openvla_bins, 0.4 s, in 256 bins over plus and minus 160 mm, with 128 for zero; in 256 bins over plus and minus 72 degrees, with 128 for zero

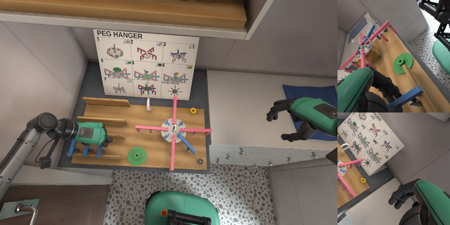R 292 36 438, -5 41 91, -33 -87 37, 40, tips 15 19 124, 23 74 125, 7 74 125, -10 41 66, -22 39 60. L -259 117 643, -6 33 94, -100 -6 -5, 7, tips 15 -35 124, 24 -56 126, 6 -57 125, -10 -41 58, -21 -41 53. Base. Camera 747, 6 -40 -92

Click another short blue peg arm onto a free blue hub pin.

128 128 128 128 128 128 106 128 128 128 128 128 128 128 128 128 128 128 128 128 128 128 137 120 114 128 125 122 0 128 128 128 128 128 128 128 128 128 127 127 128 128 127 127 128 128 128
